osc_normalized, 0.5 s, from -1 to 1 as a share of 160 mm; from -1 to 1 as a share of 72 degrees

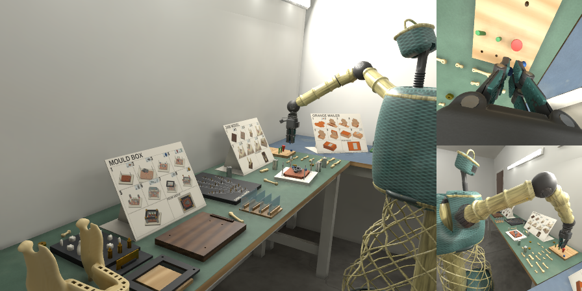R 848 -404 966, 0 0 -100, 13 -99 0, 10. Base. Camera -272 1917 1487, 58 -78 -22, -79 -61 4

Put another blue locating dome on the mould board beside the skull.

[-0.271, 0.557, 0.269, -0.002, -0.004, -0.083, 0.99, 0.000, 0.000, 0.001]
